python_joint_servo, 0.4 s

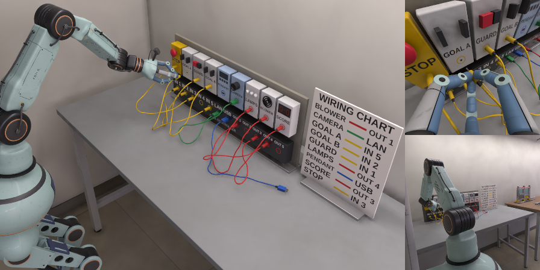R joints -18 28 102 66 -43 85, 661 70 187, 84 -35 -41, -54 -64 -55, 6, tips 0 -9 144, 11 3 145, -12 4 145. Torso joints 230. Base. Camera -138 -1333 1044, 45 67 -59, 83 -56 -1
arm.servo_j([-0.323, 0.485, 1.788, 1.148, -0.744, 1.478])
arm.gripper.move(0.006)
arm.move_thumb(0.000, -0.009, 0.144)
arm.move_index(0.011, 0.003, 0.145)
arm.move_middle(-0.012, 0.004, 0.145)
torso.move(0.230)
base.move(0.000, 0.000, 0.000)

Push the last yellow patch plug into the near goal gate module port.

arm.servo_j([-0.311, 0.520, 1.726, 1.148, -0.726, 1.454])
arm.gripper.move(0.000)
arm.move_thumb(0.000, -0.008, 0.144)
arm.move_index(0.004, 0.003, 0.142)
arm.move_middle(-0.005, 0.002, 0.142)
